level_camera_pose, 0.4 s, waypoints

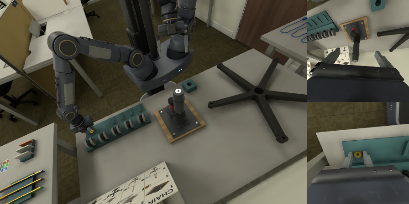R -520 723 351, 0 100 0, 91 0 41, 32. L 21 412 575, 1 85 -52, 100 0 3, 110. Base. Camera 1426, -15 80 58, 98 18 0
R370681338500600500591500541032 L505603394501585448600500503110 B500500500

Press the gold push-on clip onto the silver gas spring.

R370681338500600500591500541025 L505603394501585448600500503109
